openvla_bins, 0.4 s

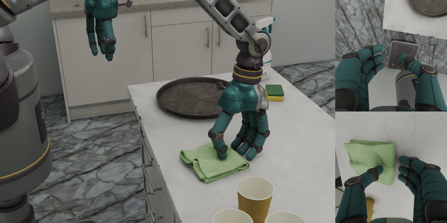R 207 119 1339, -10 91 40, 84 -14 52, 53, tips 0 -42 232, 37 39 234, 0 39 234, -37 39 234. L -245 -244 1697, 3 88 48, 39 43 -82, 52, tips 0 42 232, 37 -39 235, 0 -38 234, -37 -39 235. Camera 783, -3 -88 -48

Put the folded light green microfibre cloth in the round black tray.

124 128 125 128 128 128 49 128 132 128 128 121 128 128 121 128 128 122 128 128 128 128 128 128 128 65 128 128 128 128 128 128 128 128 128 128 128 128
